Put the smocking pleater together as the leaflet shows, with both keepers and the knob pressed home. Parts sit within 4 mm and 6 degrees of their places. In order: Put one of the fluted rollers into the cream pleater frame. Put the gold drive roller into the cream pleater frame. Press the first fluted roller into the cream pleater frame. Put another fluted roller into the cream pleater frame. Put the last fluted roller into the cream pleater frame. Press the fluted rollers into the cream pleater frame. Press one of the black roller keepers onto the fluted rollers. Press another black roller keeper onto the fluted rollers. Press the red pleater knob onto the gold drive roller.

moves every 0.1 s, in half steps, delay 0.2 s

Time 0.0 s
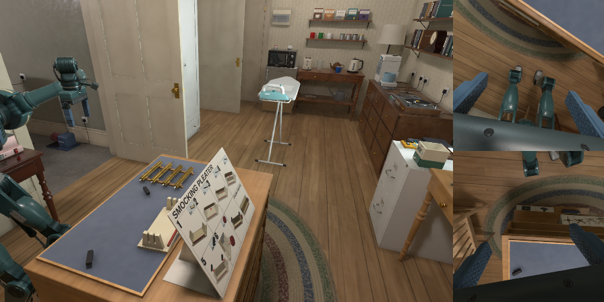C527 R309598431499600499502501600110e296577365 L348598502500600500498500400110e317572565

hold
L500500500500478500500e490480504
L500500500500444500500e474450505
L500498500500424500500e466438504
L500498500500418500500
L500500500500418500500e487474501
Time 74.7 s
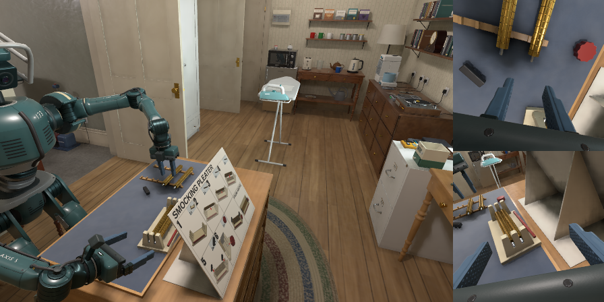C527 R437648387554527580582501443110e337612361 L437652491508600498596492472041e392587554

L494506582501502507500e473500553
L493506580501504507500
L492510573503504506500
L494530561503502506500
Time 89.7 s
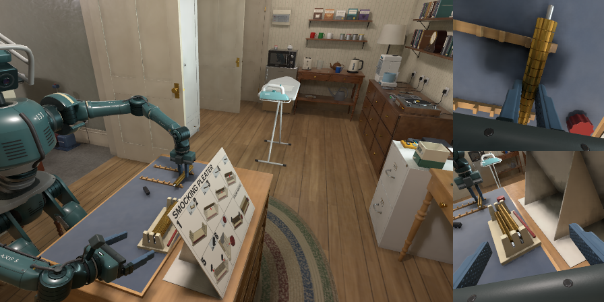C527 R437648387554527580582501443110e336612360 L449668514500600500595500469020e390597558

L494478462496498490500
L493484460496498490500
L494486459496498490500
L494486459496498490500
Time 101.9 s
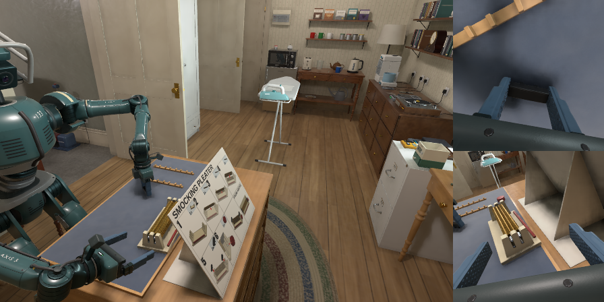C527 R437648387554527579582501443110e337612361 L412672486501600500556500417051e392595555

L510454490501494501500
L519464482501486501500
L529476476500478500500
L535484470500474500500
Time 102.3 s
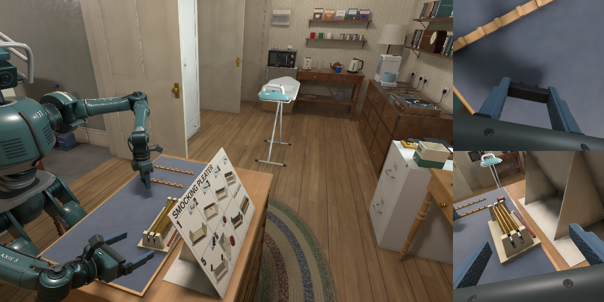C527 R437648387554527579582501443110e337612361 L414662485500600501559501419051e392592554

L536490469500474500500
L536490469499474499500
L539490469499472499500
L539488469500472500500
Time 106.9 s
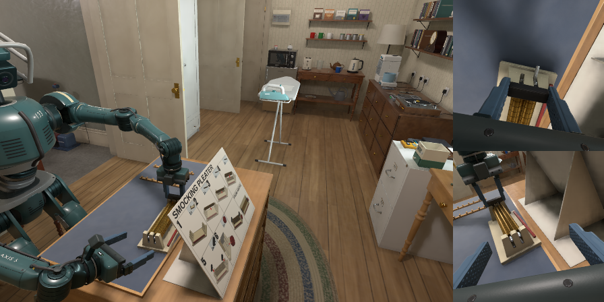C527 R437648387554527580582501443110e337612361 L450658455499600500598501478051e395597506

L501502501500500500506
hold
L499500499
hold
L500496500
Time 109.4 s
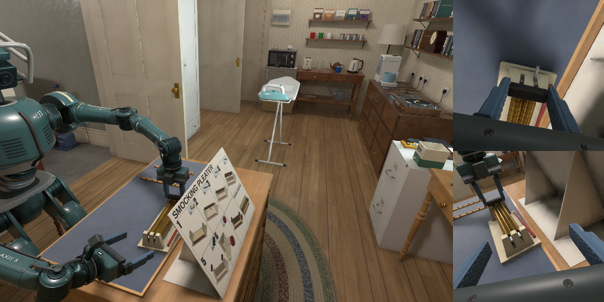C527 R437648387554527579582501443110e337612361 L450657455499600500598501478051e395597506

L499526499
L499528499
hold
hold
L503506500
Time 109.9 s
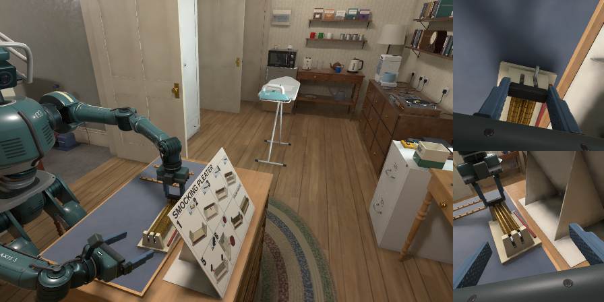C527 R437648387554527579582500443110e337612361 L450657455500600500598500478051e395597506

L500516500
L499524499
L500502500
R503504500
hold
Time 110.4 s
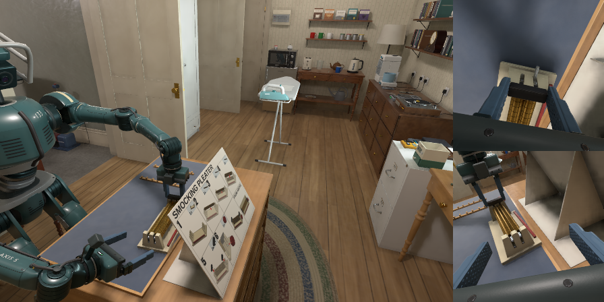C527 R437647387554527579582501443110e337612361 L450657455500600500598500478051e395597506

hold
hold
hold
L500500500
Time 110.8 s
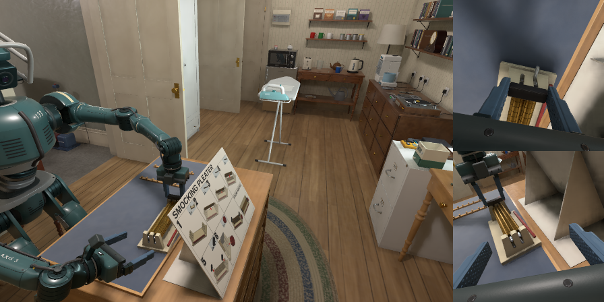C527 R437648387554527579582501443110e337612361 L450657455499600500598501478051e396597506

hold
hold
L500498500
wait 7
L500496500
hold
hold
hold
L499494499
L499492499
hold
L499490499
hold
hold
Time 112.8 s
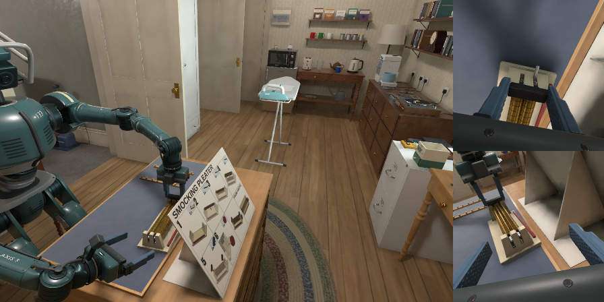C527 R437648387554527579582501443110e337612361 L450656455500600500598500478051e396596506

L500500500
L499498501
hold
L500498500
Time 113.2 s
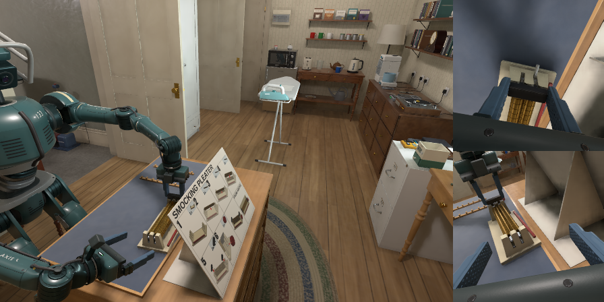C527 R437648387554527579582501443110e337612361 L450656455499600500598501478051e396596506

L500498500
hold
hold
hold
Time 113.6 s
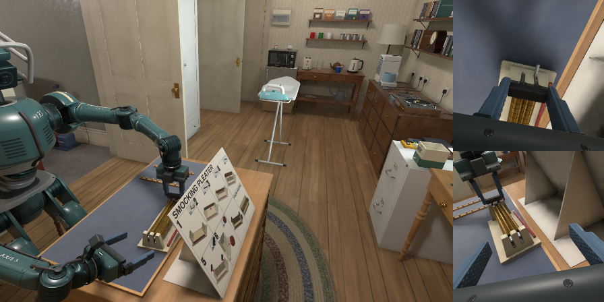C527 R437648387554527579582501443110e337612361 L449655455499600500598501478051e396595507

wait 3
L500502500
hold
L500500500
hold
L500504500
L499512499
L499518499
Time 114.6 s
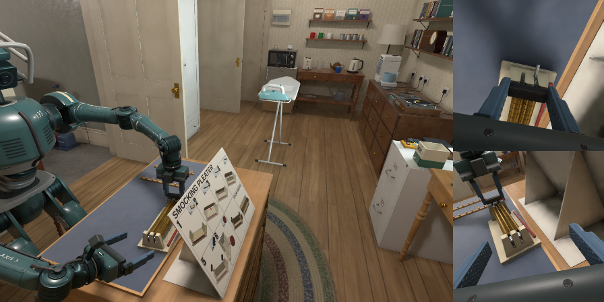C527 R437648387554527579582501443110e337612361 L449656455499600500598501478051e396596507

L499520499
L499520499
L497522497
L497524497
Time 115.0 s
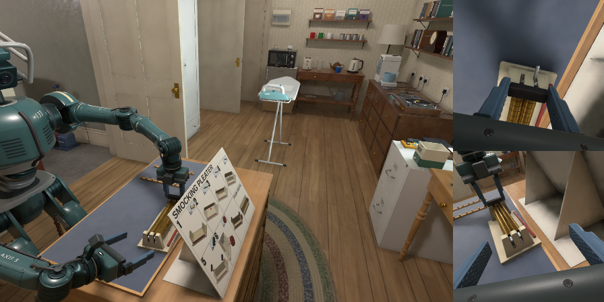C527 R437648387554527579582501443110e337612361 L450657455500600500598500478051e395597506

L497526497
L497528497
L497530497
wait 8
L503504500
hold
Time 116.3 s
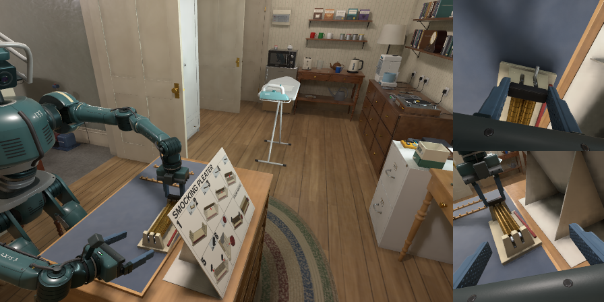C527 R437648388554527579582500443110e337612361 L450657455500600500598500478051e395597506

hold
L503504500500500500500
L500500500
hold
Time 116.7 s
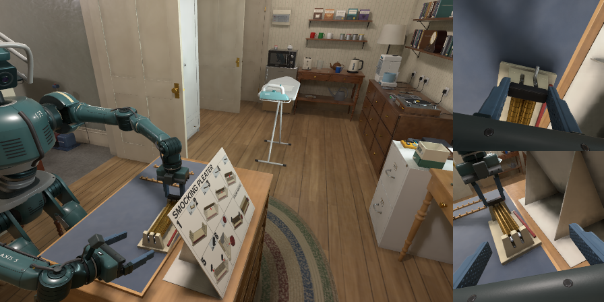C527 R437648387554527579582501443110e337612361 L450657455500600500598500478051e395597506

hold
hold
L501500499500500500514
L501500499500500500511
hold
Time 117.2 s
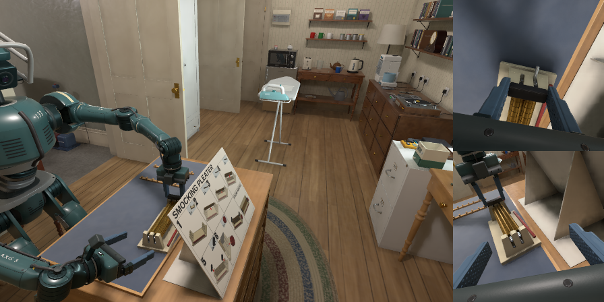C527 R437648387554527579582501443110e337612361 L450657455500600500598500478053e396597506

L499502501
hold
hold
hold
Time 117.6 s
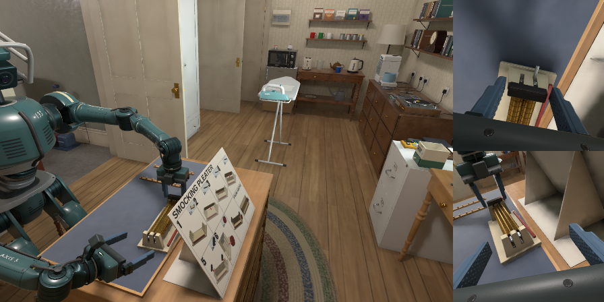C527 R437648387554527579582501443110e337612361 L450658455500600500598500478062e396597506

R496502498501508504497 L499506499
R490502498501516510493 L499510499
R483500499502522514500 L497498497
R480500499502526517496 L499480501
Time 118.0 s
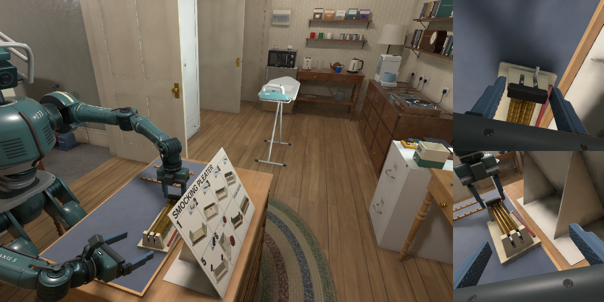C527 R436648387558528576579504439103e333610357 L450659455500600500598500478062e396597506

R479500498502528517500 L501474507500502500500
R477500499502528517495 L504480510503504500500
R477502499502528520500 L505488512503506500500
R480500499504528519496 L504496513503508497500
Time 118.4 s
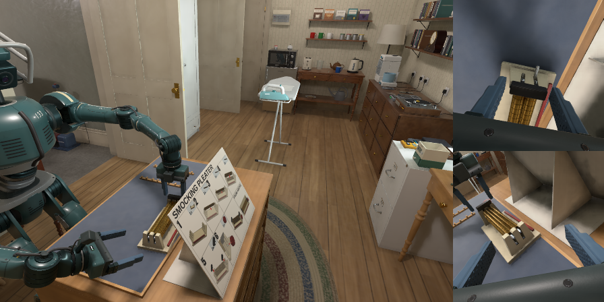C527 R432648387569535564563514424094e323604349 L450654456500600501597501477062e396595507

R480500499502528517500 L505500517503510497500
R479502501501528518496 L507502516504510499500
R477502499504528519500 L506502519504510499500
R477502499504528519496 L506504519503510497500
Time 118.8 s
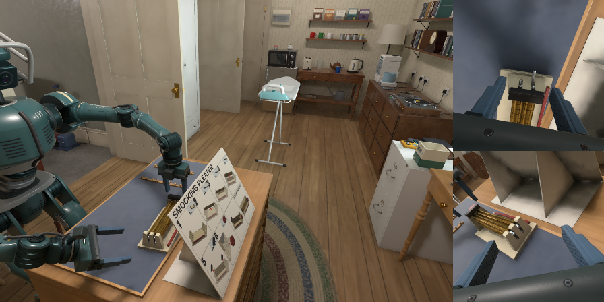C527 R427649387575544548543523413086e318594346 L451654459501600503595500470062e396594509

R477504502501528518500 L508504520503510497500
R479504503501528518495 L506504519504510499500
R482504501501524516500 L505502517504510499500
R486502500502520511500 L504502513503508497500
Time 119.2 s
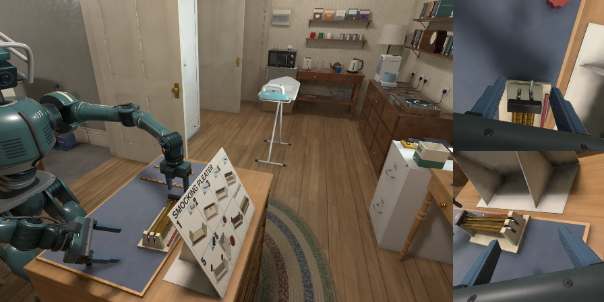C527 R422649387577554533519530406077e319579349 L453655464503600506593499463062e397594512

R486502500502520511496e505470514 L505500512501506499500
R482504501501524516500e502476511 L504502513501508499500
R476508503502528520497e505474514 L505502517504510499500
R474510508502528520500e509474516 L508502520504510499500
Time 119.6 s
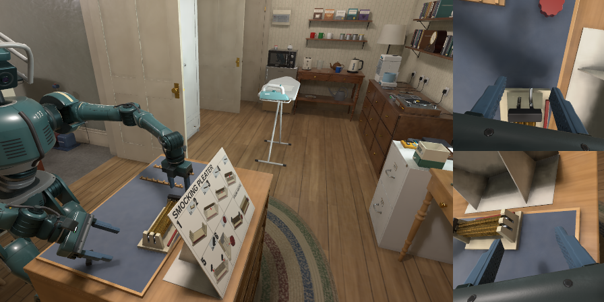C527 R418650387577561521500532405073e321571352 L453655466505600507590499457062e397594514

R477510505502528520497e514478517 L509504519503510497500
R479510506504530519500 L508506517503510497500
R478508509502530517497e514490515 L506504519504510499500
R477510511502528517500e512498510 L506502519504510499500
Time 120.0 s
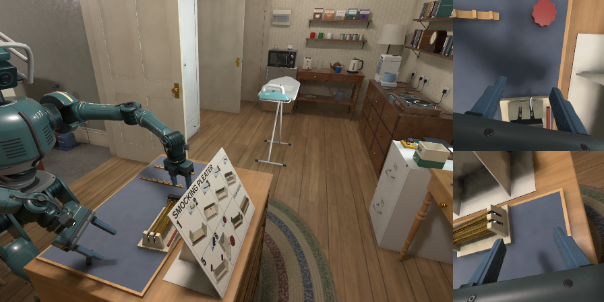C527 R413652388570571506475532409067e323566356 L455656471507599510587499450062e397594517

R477512508504528519497e512504508 L506502519503510497500
R478512509504528519500e514508506 L506502519503510497500
R480510511501528518497e515512505 L506502519503510497500
R477510511501528518500e518516505 L508502517504510499500
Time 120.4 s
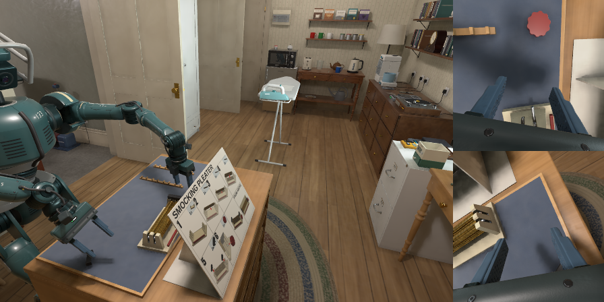C527 R408654390560580493452529417061e326567358 L457656475509599512583499444062e398594520

R476512509504530519497e517516503 L508504517506510497500
R477512511504530519500e518520505 L507504516504510496500
R480512511502528517497e518524505 L505502517503510497500
R478510512502528517500e518524505 L506502519503510500500
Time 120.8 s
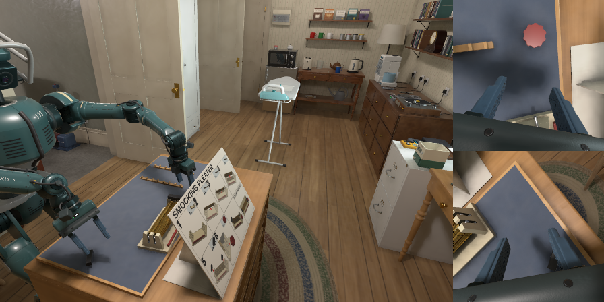C527 R403656392545588483431522431055e330571359 L458657478513598514578499437062e398594522

R477510511504528519496e520522506 L508504520504510499500
R476510512504528519500 L508504520503510497500
R476510512502528517497 L506502519503510497500
R477508513501528518500 L507500516504510499500
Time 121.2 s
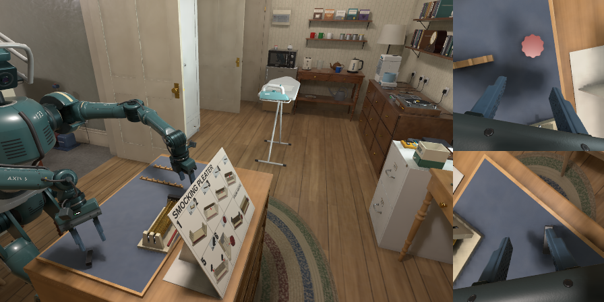C527 R398659395528593477416513448048e334575360 L460658483515598515573500432062e398593526

R478508512502528517500 L507500516504508499500
R483506511502520514500 L507502513503506497500
R487504507501514510500 L503502509501504499500
hold
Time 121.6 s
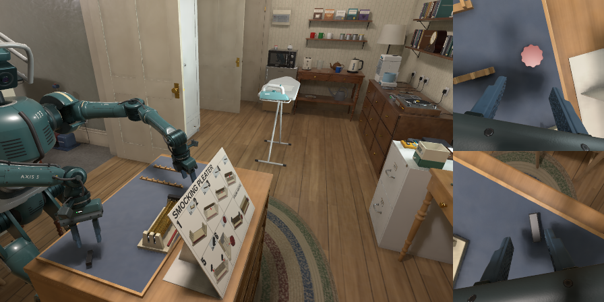C527 R393660397512596475406502465045e338576364 L461658486518597517568500427062e398593528

R500502500500502500503
L500500500
R500500500500500500496
hold
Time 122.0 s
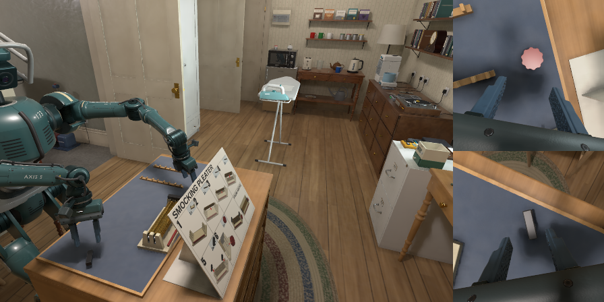C527 R392661398509596475405501468048e339576364 L461658486518597517568501427062e398593528

hold
R500510497
R499520493500498500493
R500530489
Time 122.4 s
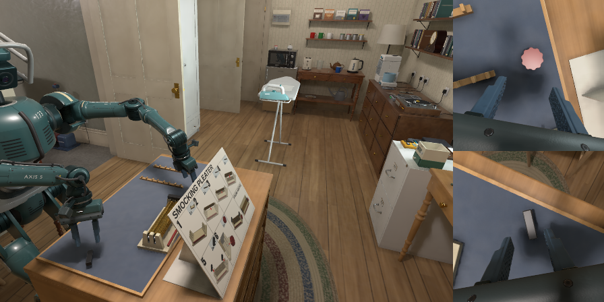C527 R392661398509596475405501468044e339577364 L461658486518597517568501427062e398593528

R502536487500500500496
R502538487
R503534489
R503526492
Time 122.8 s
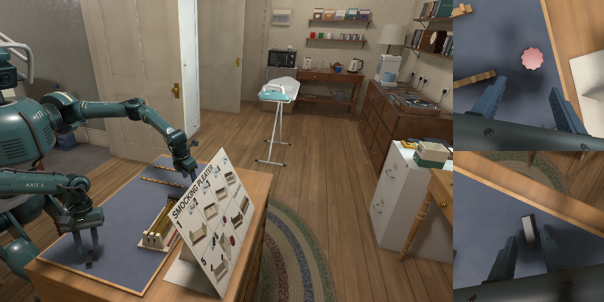C527 R393669395509596475405501468033e339581364 L461658486518597517568501427062e398593528

R502518496
hold
R500502500
hold
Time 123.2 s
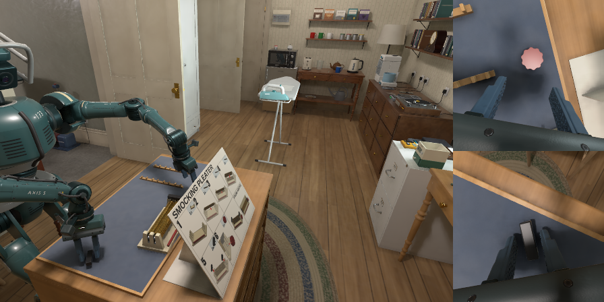C527 R393673394509596475405501468033e340583363 L461658486518597517568501427062e398593528

hold
R500500500500500500467
hold
hold
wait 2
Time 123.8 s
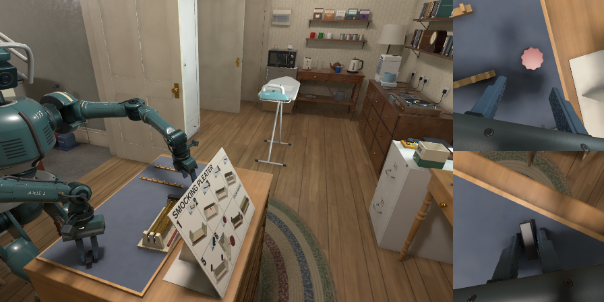C527 R393673394509596475405501468016e340583363 L461658486518597517568501427062e398593528

hold
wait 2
R500486500
R500470500
R500458500e489474497
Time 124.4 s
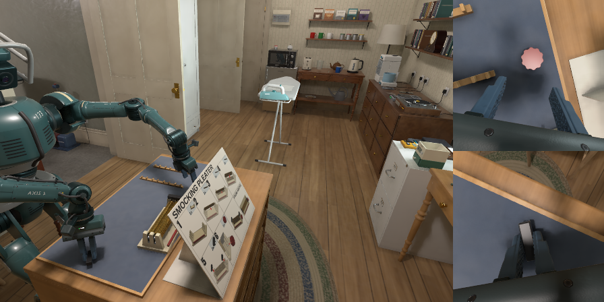C527 R393673394509596475405501468015e340583363 L461658486518597517568501427062e398593528

R503454500501498501500
R511458503501492501500
R519466509500486500500
R524478514500480500500
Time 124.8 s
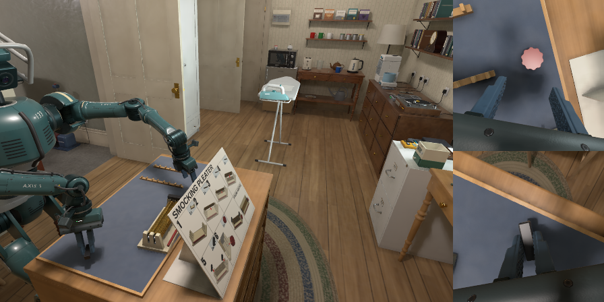C527 R394664394510596475406501466015e338578363 L461658486518597517568501427062e398593528

R526486514500474500500
R529490514500472500500
R532492514499472499500e512496513
R532494514499472499500
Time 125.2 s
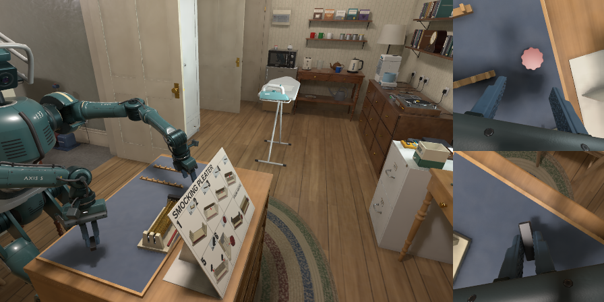C527 R399659397513596477413501451015e339577365 L461658486518597517568501427062e398593528

R532494514501472499500
R532496514501472499500
R532492514500472500500
R531490515500472500500
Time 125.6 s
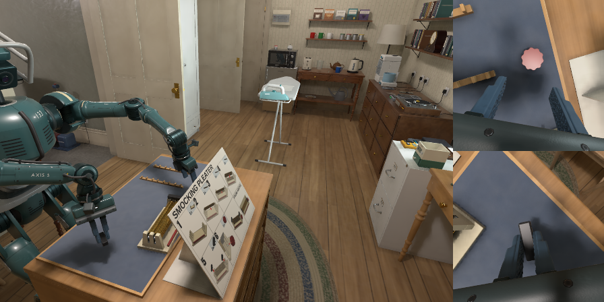C527 R406658400518596481425501434015e342578367 L461658486518597517568501427062e398593528

R531490515500472500500
R531492515500472500500
R532492514500472500500
R532492514500472497500e511500515
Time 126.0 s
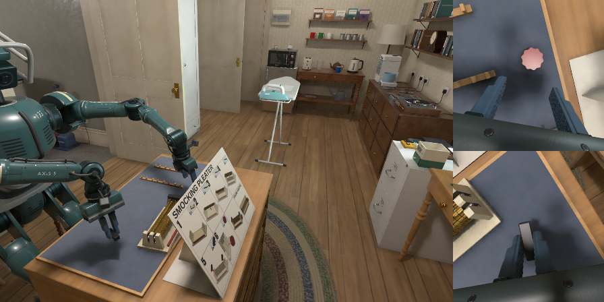C527 R413656403522596485441501419015e344579370 L461658486518597517568501427062e398593528

R532492514501472499500
R532492514500472500500
R532492511500472500500
R532494511500474500500
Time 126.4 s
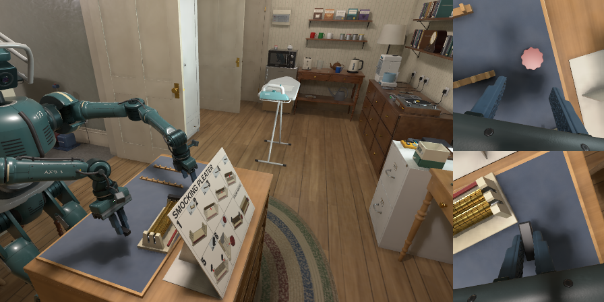C527 R420654406525596490460501408015e347580373 L461658486518597517568501427062e398593528

R532494508499476499500
R538498506499484499500
R547500503
R552502500
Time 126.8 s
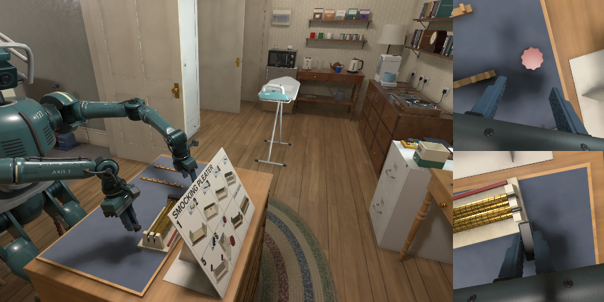C527 R427653408526596494478500402015e350583377 L461658486518597517568501427062e398593528

R551504496
R538502497
R523502498
R510502499
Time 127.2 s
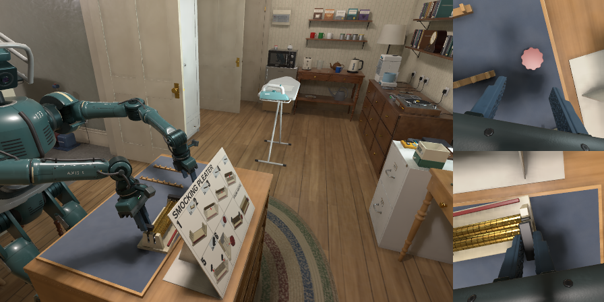C527 R438653408526596495479501402015e355588385 L461658486518597517568501427062e398593528

hold
hold
hold
hold
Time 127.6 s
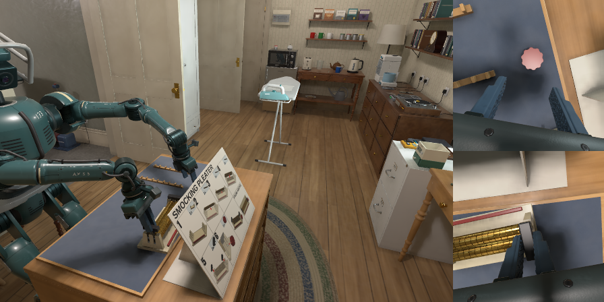C527 R440654408527596495479501402015e356589386 L461658486518597517568501427062e398593528

R499502499
R499504499
R499508499
R499508499
R500508500e503498503
R500506500
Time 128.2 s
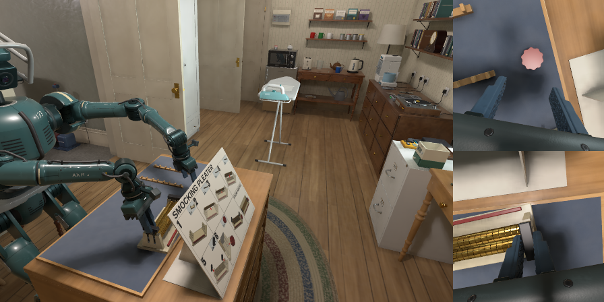C527 R440654408527596495479501402015e356590386 L461658486518597517568501427062e398593528

R501504501
R501506499
R500506500
R500506500
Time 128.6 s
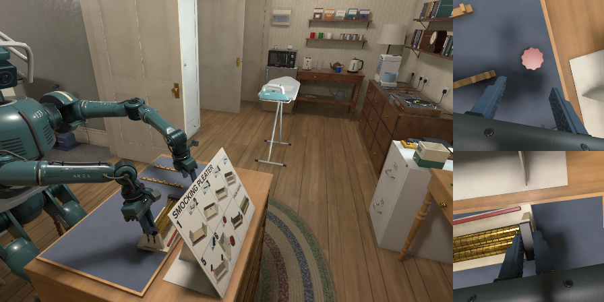C527 R440656408527596495479501402015e356590386 L461658486518597517568501427062e398593528

R500506500
R500506500
R500506500
R500508500501500501500
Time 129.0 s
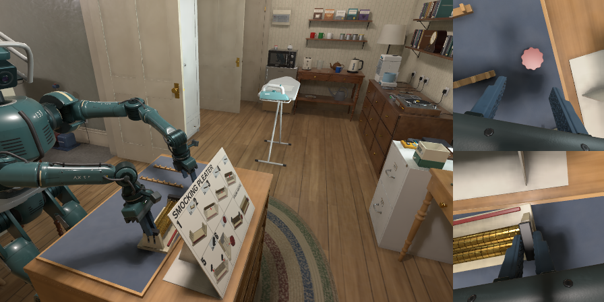C527 R440657408527596495479501402015e356590386 L461658486518597517568501427062e398593528

R500510500
hold
R500500500
hold
hold
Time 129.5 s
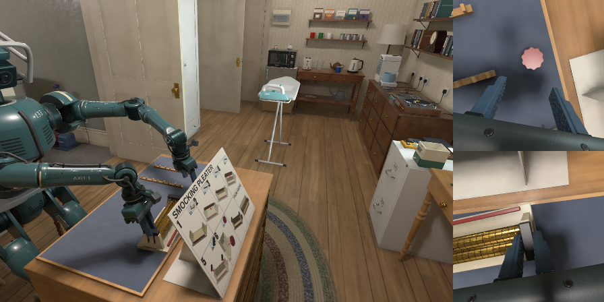C527 R440657408527596495479501402015e356591386 L461658486518597517568501427062e398593528

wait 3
R500502500
R500504500
R499506501
R499508501
R499510501
R499512501
R500514500
